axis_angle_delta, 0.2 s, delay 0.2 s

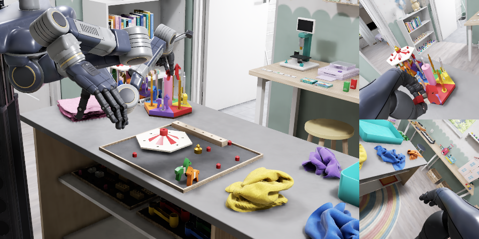R 298 -470 385, 2 0 -100, 94 -34 1, 96, tips 15 -12 123, 21 106 124, 4 106 125, -13 107 122, -28 104 102. L 423 475 245, 21 21 -96, 35 -93 -13, 11, tips 15 -33 124, 24 -59 126, 6 -59 125, -10 -43 56, -22 -42 51. Base. Camera 502 -1612 816, -2 94 -35, 100 3 2

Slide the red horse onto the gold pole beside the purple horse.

right position: 0.0 0.0 0.0; rotation: -0.96 0.28 0.04 0.1; thumb: 0.0 0.0 0.0
left position: 2.0 9.0 2.5; rotation: 0.01 -0.05 1.00 16.9; gripper: 0.0; thumb: 0.3 -1.7 -0.6; index: -0.2 1.0 -0.3; middle: 0.0 0.8 -0.4; ring: 0.0 0.1 0.0; little: 0.1 0.0 0.0
base: 0.0 0.0 0.0
